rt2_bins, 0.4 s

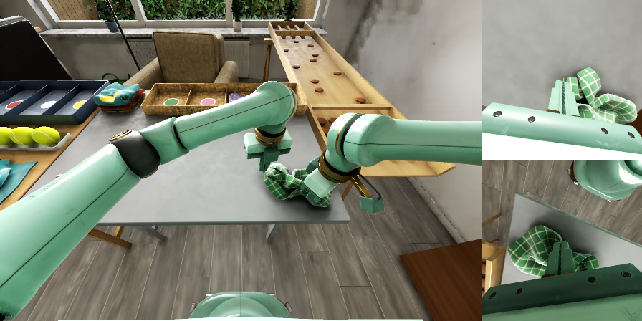R 403 -189 818, 0 0 -100, -59 81 0, 2. L 501 -68 817, 1 0 -100, 18 -98 0, 2. Base. Head 0 52. Camera 216 -1 1206, 62 0 -78, 0 -100 0

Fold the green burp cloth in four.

0 144 125 160 130 125 157 255 132 140 160 126 126 169 243 128 128 128 128 128
